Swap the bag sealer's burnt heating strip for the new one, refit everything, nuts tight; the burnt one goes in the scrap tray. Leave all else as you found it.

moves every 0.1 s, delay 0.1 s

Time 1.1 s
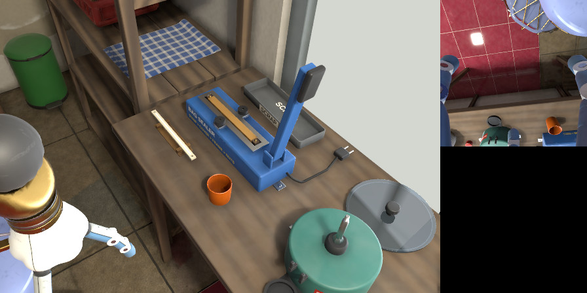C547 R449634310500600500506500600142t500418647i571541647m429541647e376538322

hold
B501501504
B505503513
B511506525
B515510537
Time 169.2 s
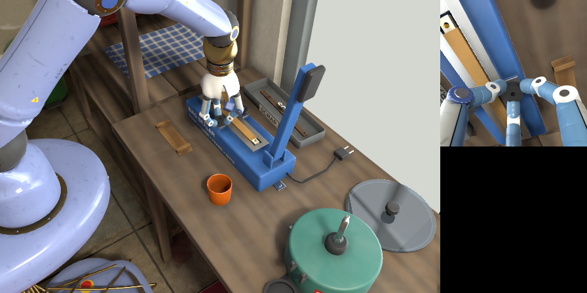C547 R501669429500600500409500541021t500482646i517508645m484509646e458559379

R499501500499558501500
R499501499499558501500t500512495m511490494
R499501499499559501500
R499501500499559501500
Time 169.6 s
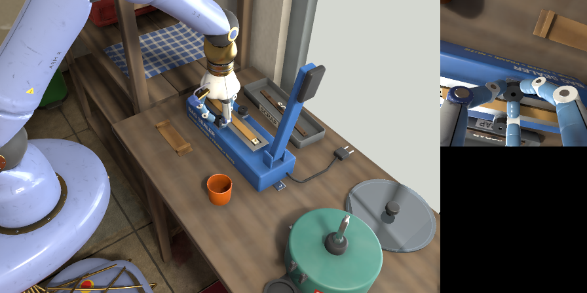C547 R501669429500600500475500597021t500482646i517509646m484509646e454557385

R499501500499559501500
R499501500500559501500
R499501500500559500500
R499501500499558500500
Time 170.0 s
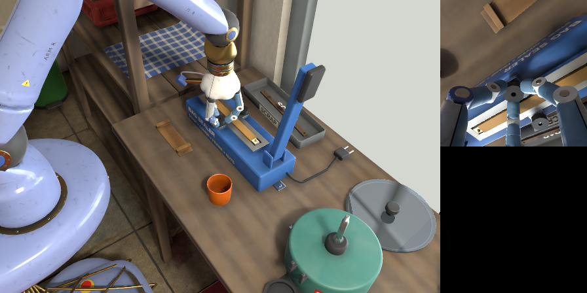C547 R501669429500600500561500579021t500482646i517509646m484509646e450557391

R499501500499558501500
R499501500499559501500
R499501500499559500500
R499501500500558500500
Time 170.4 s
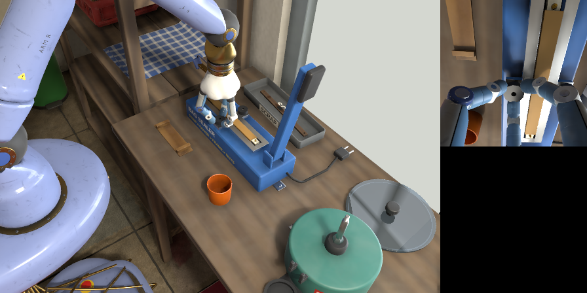C547 R501669429500600500600500502021t500482646i517509646m484509646e446557397

R499501500500558500500t500512494i491493495m510489493
R500501500499559501500
R500500500499559501500
R500500500499559500500
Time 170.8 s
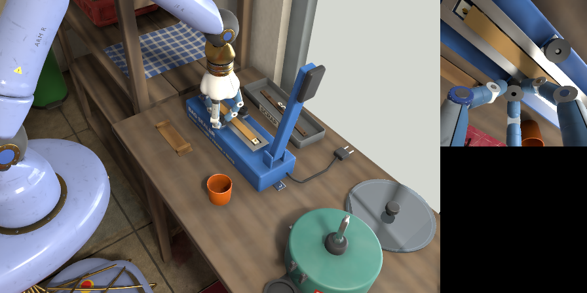C547 R501669429500600500564500423021t500482646i517509646m485509646e442558402

R500500500499558500500
R500500500499558500500
R500500500499559500500
R500500500499559500500
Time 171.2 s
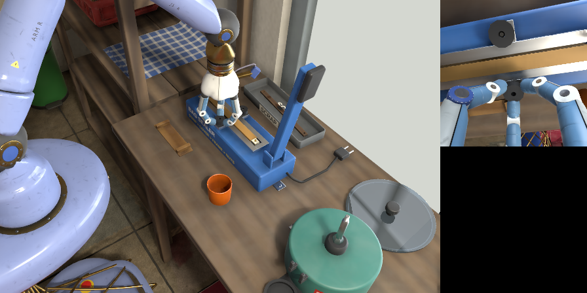C547 R501669430500600500480500402021t500482646i517509646m484509646e438560409

R500500500499559500500
R500500499499554500500
R500500499499533500500
R500500500499512500500
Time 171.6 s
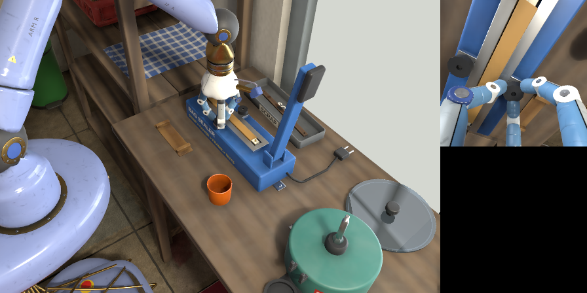C547 R501668430500600501412500452021t500482646i517509646m484509646e434563415

hold
hold
R500499499t500509496i493496497m508492496
R500498499t500503499i498498499m503497499
Rt500499500i501500500m499500500
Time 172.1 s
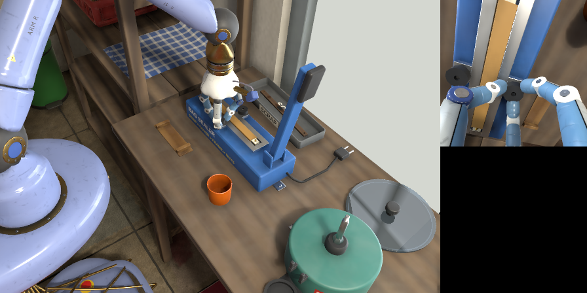C547 R501668430500600500408500462021t500482646i517509646m484508646e433564416

R500498500501496500500t500499500i501500500m499501500
R500498500501475500500t500498500i502501500m499501500
R500498499500453500500t500498499i502501499m498501499
R500498500500443500500t500497499i503502499m497502499
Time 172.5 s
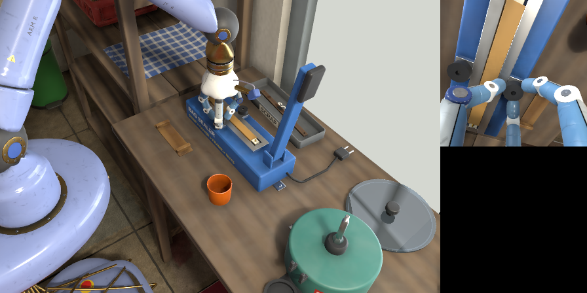C547 R501668430500600500415500447025t500479647i518510646m482510647e434562415

R500498500501441500500t500497499i501501500
R500499500501442500500t500498500i501501501
R500499500501442500500i501501501m498501501
R500499500501441500500t500499501
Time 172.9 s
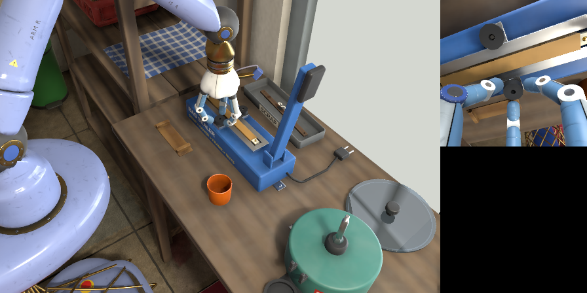C547 R501667430500600500487500401031t500476646i520511646m480511646e438559408

R500500499501441500500
R500500500501442500500m500501500
R500500500501442500500
R500500500501441500500
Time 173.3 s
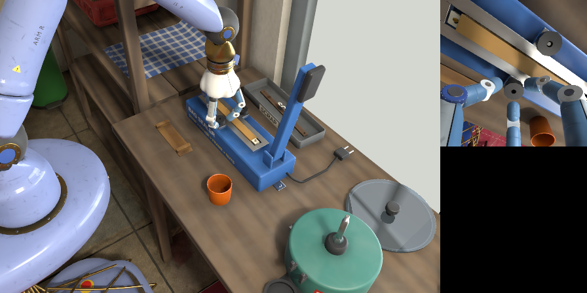C547 R501667430500600500569500428033t500475647i521512646m478512647e442557402

R500500500501441500500
R500500500501442500500
R499500500500441500500
R500500500500441499500
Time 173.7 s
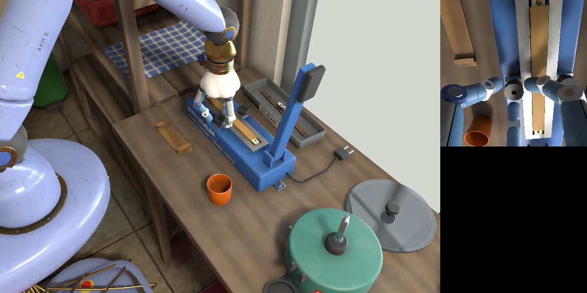C547 R501668429500600500600500509033t500475647i521512646m479513647e446556396

R500500500501442500500
R500499500501441500500
R500499500501441500500
R500500500501442500500
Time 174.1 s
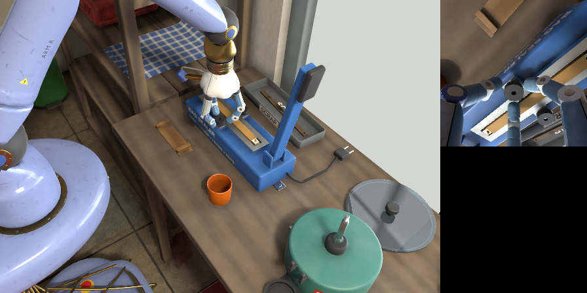C547 R501668429500600500555500584033t500475647i521512646m479513647e449556390

R500500499501442500500
R500500500501441499500
R500500500501441499500
R500500500500442499500
